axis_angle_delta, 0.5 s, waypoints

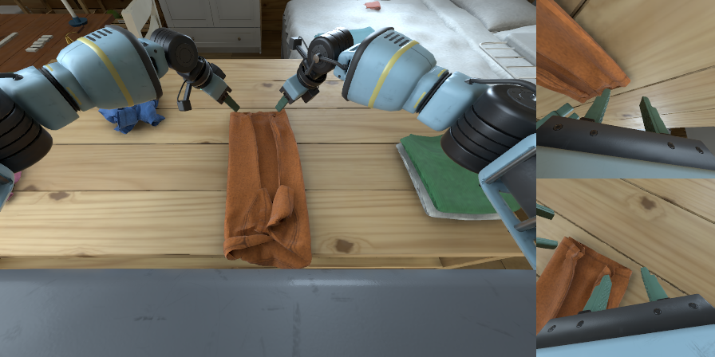R 711 -55 874, 35 35 -87, 71 -71 0, 52. L 709 119 875, 35 -35 -87, 71 71 -1, 52. Base. Head 0 58. Camera 193 0 1269, 53 0 -85, 0 -100 0

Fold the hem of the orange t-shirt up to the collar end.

right position: 0.2 0.1 -3.3
left position: -0.3 -0.4 -3.2; rotation: 0.15 -0.81 0.57 0.1
base: 0.0 0.0 0.0
head: 0.0 -0.1
